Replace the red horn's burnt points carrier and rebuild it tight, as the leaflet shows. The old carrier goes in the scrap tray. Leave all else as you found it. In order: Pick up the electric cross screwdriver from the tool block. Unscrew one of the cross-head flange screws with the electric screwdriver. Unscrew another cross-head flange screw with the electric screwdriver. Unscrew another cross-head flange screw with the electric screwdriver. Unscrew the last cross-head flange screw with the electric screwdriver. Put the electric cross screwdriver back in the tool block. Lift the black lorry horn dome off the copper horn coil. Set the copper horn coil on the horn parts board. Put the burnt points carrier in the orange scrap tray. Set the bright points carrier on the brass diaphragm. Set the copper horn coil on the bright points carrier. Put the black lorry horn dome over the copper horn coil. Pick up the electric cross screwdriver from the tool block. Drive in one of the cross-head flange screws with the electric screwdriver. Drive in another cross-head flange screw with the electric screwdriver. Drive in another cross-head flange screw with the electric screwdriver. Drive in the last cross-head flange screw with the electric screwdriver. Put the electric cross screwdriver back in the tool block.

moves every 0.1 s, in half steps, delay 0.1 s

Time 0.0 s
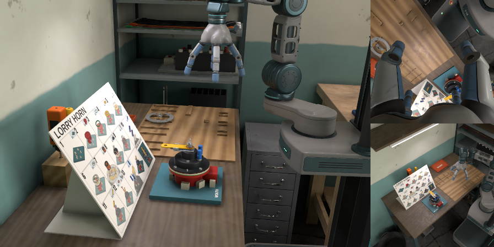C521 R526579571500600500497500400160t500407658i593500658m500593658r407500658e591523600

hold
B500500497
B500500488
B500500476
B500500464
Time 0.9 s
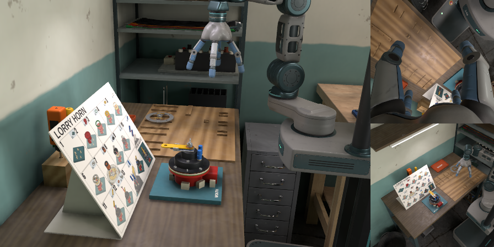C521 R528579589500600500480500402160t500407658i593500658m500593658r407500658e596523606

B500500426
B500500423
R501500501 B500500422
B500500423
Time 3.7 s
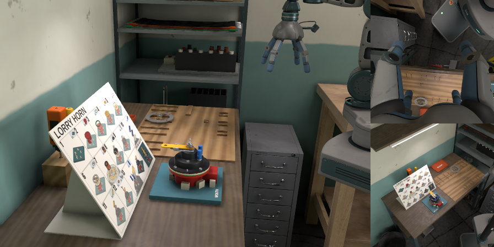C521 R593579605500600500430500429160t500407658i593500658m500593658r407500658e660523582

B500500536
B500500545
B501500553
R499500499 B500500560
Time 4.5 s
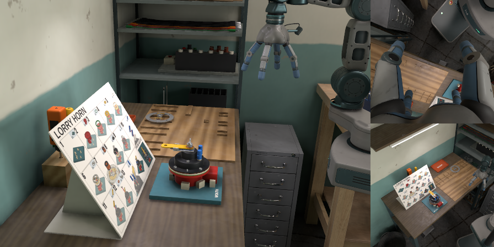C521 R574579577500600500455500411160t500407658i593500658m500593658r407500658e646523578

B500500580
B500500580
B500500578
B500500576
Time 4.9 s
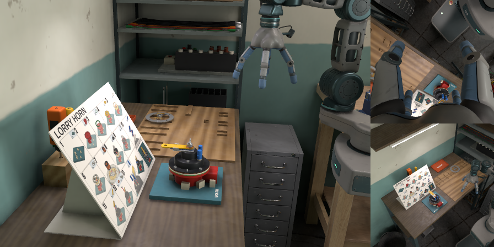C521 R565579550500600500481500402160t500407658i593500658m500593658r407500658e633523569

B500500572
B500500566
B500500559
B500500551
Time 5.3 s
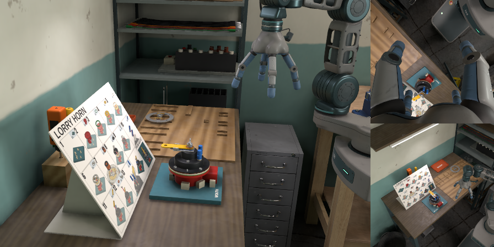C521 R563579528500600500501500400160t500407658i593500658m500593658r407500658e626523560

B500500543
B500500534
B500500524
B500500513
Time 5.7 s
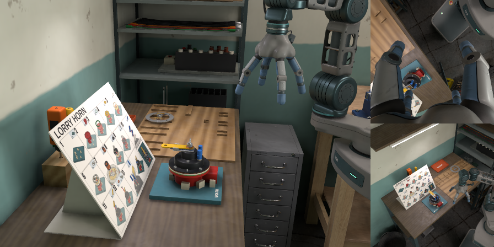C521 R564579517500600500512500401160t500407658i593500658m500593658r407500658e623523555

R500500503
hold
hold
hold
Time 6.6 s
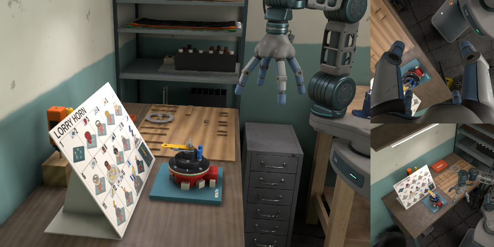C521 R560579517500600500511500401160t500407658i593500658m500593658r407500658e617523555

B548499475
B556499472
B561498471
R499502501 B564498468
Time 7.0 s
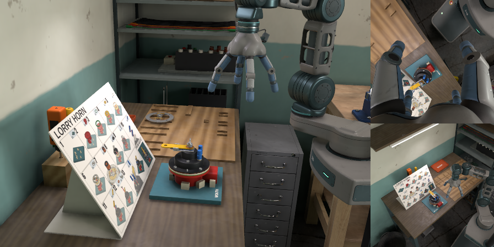C521 R541579522500600500505500400160t500407658i593500658m500593658r407500658e602523557

R500500503 B564498469
B562498470
B557498472
B550499476
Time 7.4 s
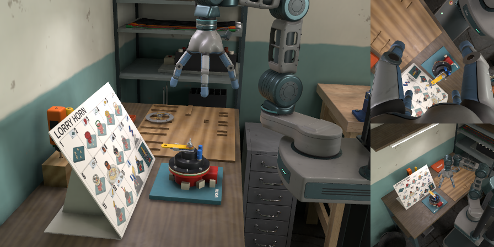C521 R513579533500600500495500400160t500407658i593500658m500593658r407500658e578523561

B541499481
B530499486
B518500492
R504498498
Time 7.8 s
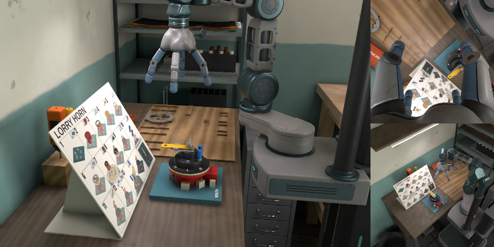C521 R495580541500600500489500401160t500407658i593500658m500593658r407500658e561523565

hold
hold
hold
hold
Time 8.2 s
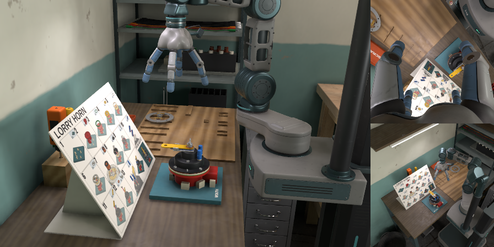C521 R493579541500600500489500401160t500407658i593500658m500593658r407500658e560523565

hold
hold
hold
R494498498497506503500t500501501i498500501m500498501r502500501
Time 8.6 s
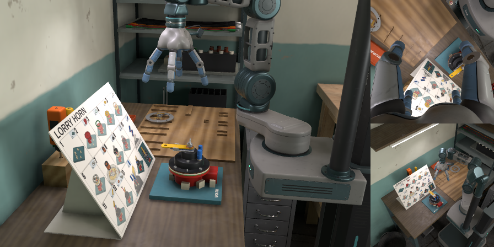C521 R494579541500600500488500401160t500407658i593500658m500593658r407500658e560523565

R490494494493514507500t500507503i489500504m500489504r511500504
R484490491489524512500t500505502i492500503m500492503r508500503
R481486488487530515500t500516504i476500506m500476506r524500506
R478486486485532514500t500500498i502500497m500502497r498500497
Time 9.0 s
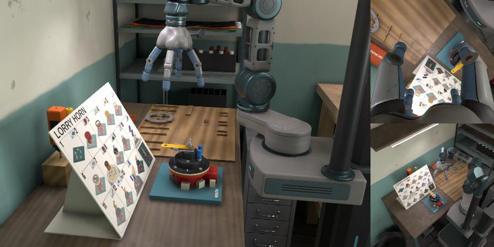C521 R491578540495600497479496402156t500411660i586500660m500586660r414500660e561523566

R476488484482532514500i505500496m500505496r495500496
R475488486482534514500t500495496i510500495m500510495r490500495
R474488487482534511500t500501498i502500497m500502497r498500497
R468488482485534508500t500503499i497500499m500497499r503500499
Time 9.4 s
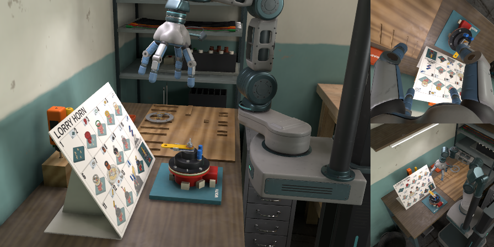C521 R485575537481597487455480413154t500413658i586500658m500586658r414500658e563523567

R459488480488534505500t500505500i496500500m500496500r504500500
R455488479490534502500t500506500i495500500m500495500r505500500
R453486477492534500500t500506500i495500500m500495500r505500500
R453486477492534500500t500505500i495500500m500495500r505500500
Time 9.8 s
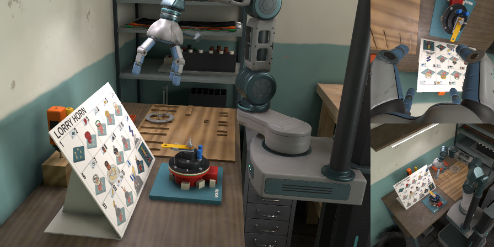C521 R477572532475596484435472429143t500420657i581500658m500581658r419500658e558523565

R453486477490534502500t500505500i495500500m500495500r505500500
R453486477490536502500t500505500i495500500m500495500r505500500
R452486479490536502500t500505500i495500500m500495500r505500500
R452488479490534502500t500505500i495500500m500495500r505500500
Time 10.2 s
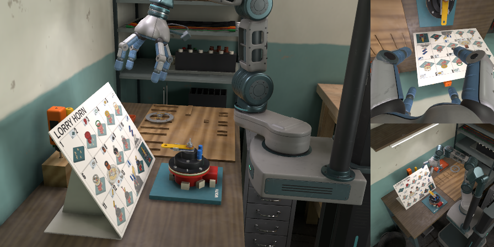C521 R468570528471595485421468447132t500425657i576500658m500576658r424500658e552523562

R452488479489534501500t500505500i495500500m500495500r505500500
R454486480489534501500t500505500i495500500m500495500r505500500
R453486477489534501500t500505500i495500500m500495500r505500500
R453488477489534501500t500505500i495500500m500495500r505500500
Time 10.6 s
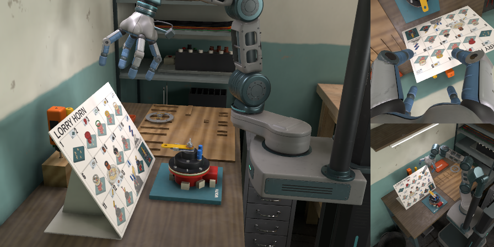C521 R457567523467593485410464475119t500432657i570500658m500570658r430500658e542524556

R453488477487534502500t500505500i495500500m500495500r505500500
R452488479487534502500t500504500i495500500m500495500r505500500
R452486479487534502500t500505500i495500500m500495500r505500500
R452488479487532502500t500504500i495500500m500495500r505500500
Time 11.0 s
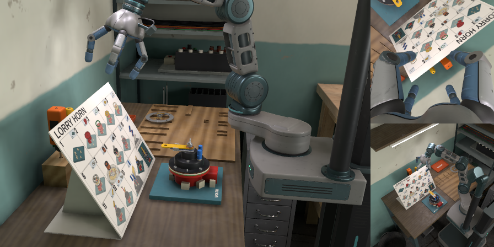C521 R447564518463592485407463502108t500437657i565500657m500565657r435500657e534526551

R453488477487532502500t500505500i495500500m500495500r505500500
R455488479487534502500t500504500i495500500m500495500r505500500
R452492479487534499500t500505500i495500500m500495500r505500500
R451502480487532499500t500505500i495500500m500495500r505500500
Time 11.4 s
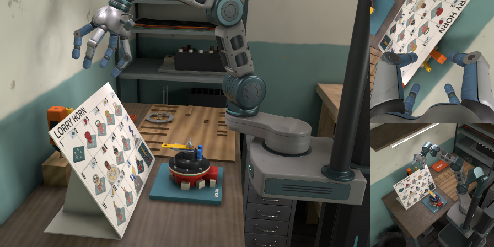C521 R437562513460590486411464528097t500443657i559500657m500559657r441500657e525528544

R451514483489532498500t500505500i495500500m500495500r505500500
R452524484490534496500t500505500i495500500m500495500r505500500
R452534484493534496500t500505500i495500500m500495500r505500500
R450548487495534493500t500504500i495500500m500495500r505500500
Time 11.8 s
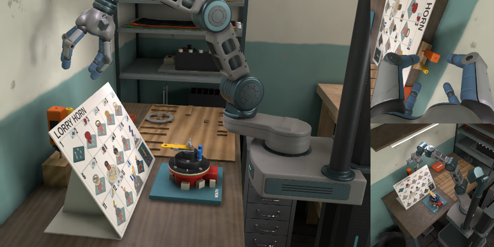C521 R428564510459591488418470549087t500448657i554500658m500554658r446500658e518531539

R451554489497534492500t500505500i495500500m500495500r505500500
R451558489497534492500t500504500i495500500m500495500r505500500
R456556490497534495500t500504500i495500500m500495500r505500500
R464546492498526496500i495500500m500495500r505500500
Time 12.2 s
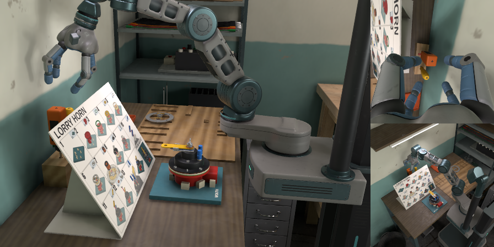C521 R416576508464593495433478571075t500454657i548500658m500548658r452500658e505538526

R474532496500518497500t500507499i489500498m500489498r511500498
R486516498499510499500t500517496i475500493m500475493r525500493
R496506499500504500500t500499500i499500500m500499500r501500500
Rt500494501
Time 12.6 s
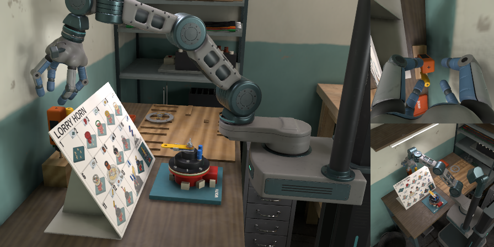C521 R412582507465594498441480578056t500462656i537500656m500537656r463500656e501540522

hold
hold
R499518501
R496540502
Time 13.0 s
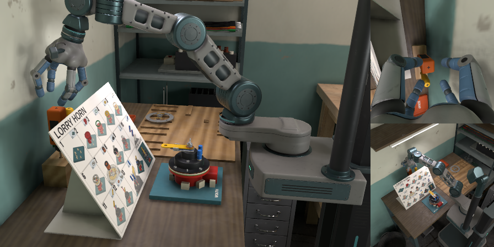C521 R412583507465594499442479579067t500456657i542500657m500542657r458500657e501541523

R497562503i501500500m500501500r499500500
R500568500
R501558499e504516528
R499542499
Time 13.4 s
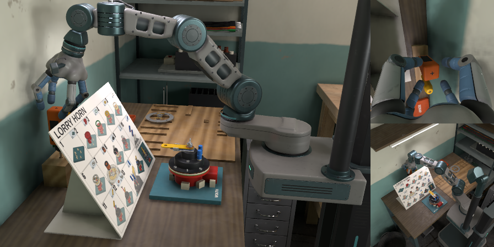C521 R411594507465594499442479579068t500456657i543500657m500543657r457500657e502542527

R499520501
hold
R501500499
R500500500
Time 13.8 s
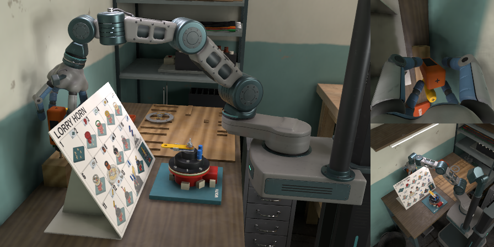C521 R411599507465594499442479578068t500456657i543500657m500543657r457500657e502544530

hold
Rt500504500i495500500m500495500r505500500
hold
Rt500505500
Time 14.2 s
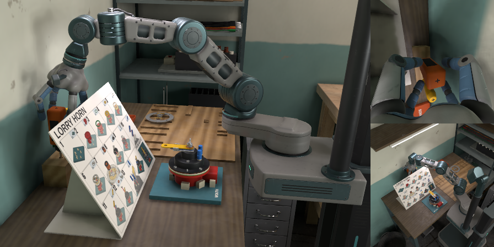C521 R411599507465594499441479578064t500458657i541500657m500541657r459500657e502544530

Rt500504500i495500500m500495500r505500500
Rt500504500i495500500m500495500r505500500
Rt500504500
Rt500504500i501500500m500501500r499500500
Rt500505498i490500497m500491497r509500497
Rt500517493i471500488m500471488r529500488
Rt500528486i455500475m500455475r545500475
Rt500531484i452500470m500452470r548500470
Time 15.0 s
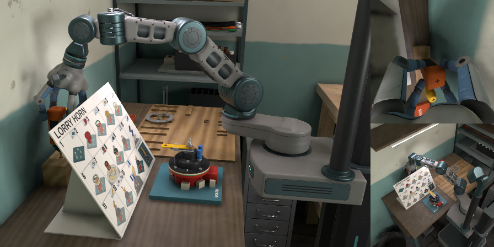C521 R411599507465594499441480578051t500465657i536500657m500536657r464500657e502544530

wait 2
Rt500529485
hold
R499496499
hold
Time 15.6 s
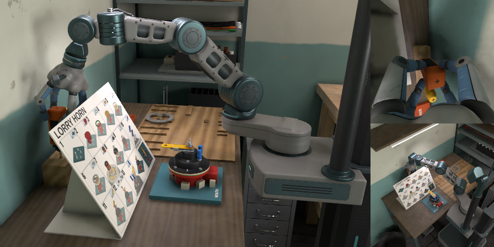C521 R411600507466594499441480578049t500467656i535500657m500535657r465500657e501544529

hold
hold
R500480500
R500462500
R501448499
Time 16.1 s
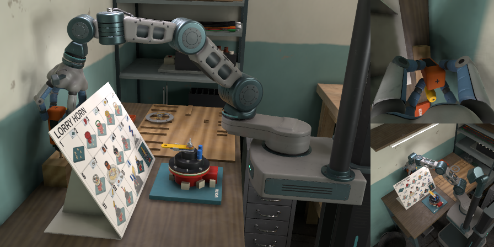C521 R411598507466594499441480578049t500467656i535500657m500535657r465500657e501544529

R500446500
R500446500
R501444499
R501448499
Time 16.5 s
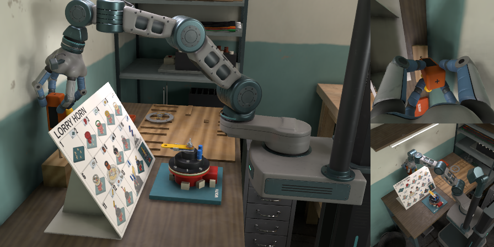C521 R411587507466594498441480578049t500467656i535500657m500535657r465500657e500542523

R500458497
R500476500
hold
R503498503
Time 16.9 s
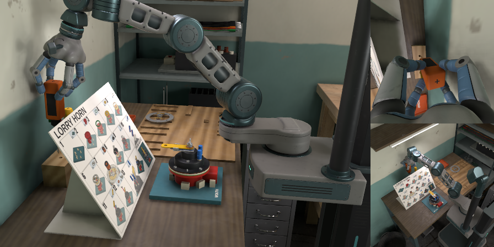C521 R411579506465594498441480578049t500467656i535500657m500535657r465500657e499541518

hold
hold
hold
hold
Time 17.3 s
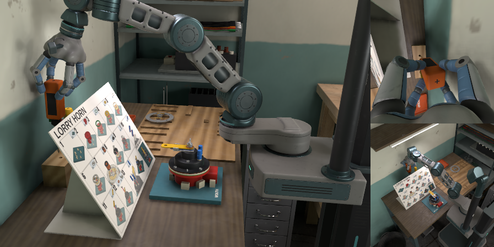C521 R411579507465594498441479578049t500467656i535500657m500535657r465500657e500541518

R503500503
hold
hold
Rt500529486i453501471r547501471
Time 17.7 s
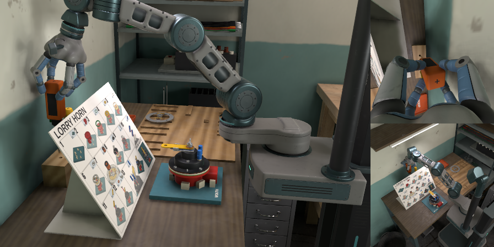C521 R411580507465594499442479578049t500467656i535500657m500535657r465500657e500541518

Ri453501471r547501471
Ri453501471r547501470
R508488500499500504500i453501471r547501470
R518470498501498511500i453501471r547501470
